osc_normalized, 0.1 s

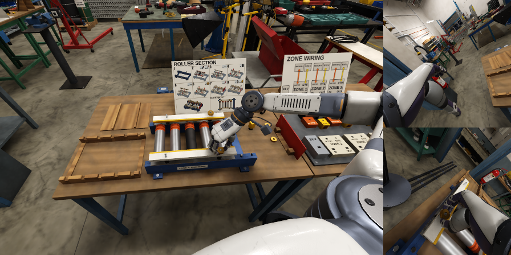R 410 -313 134, 0 0 -100, 13 99 0, 23, tips 16 28 124, 24 66 126, 7 66 125, -10 42 57, -21 41 52. L 440 395 485, 42 0 -91, -91 0 -42, 96, tips 15 12 123, 21 -106 124, 4 -106 125, -13 -107 122, -28 -104 102. Base. Camera 120 -37 663, 61 -31 -72, -45 -89 0

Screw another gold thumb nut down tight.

[0.000, 0.000, 0.000, 0.003, 0.004, -0.222, 0.84, 0.000, 0.000, 0.000, 0.000, 0.000, 0.000, 0.000, 0.000, 0.000, 0.000, 0.000, 0.000, 0.000, 0.000, 0.000, 0.000, 0.000, 0.000, 0.000, 0.000, 0.000, -1.00, 0.000, 0.000, 0.000, 0.000, 0.000, 0.000, 0.000, 0.000, 0.000, 0.000, 0.000, 0.000, 0.000, 0.000, 0.000, 0.000, 0.000, 0.000]
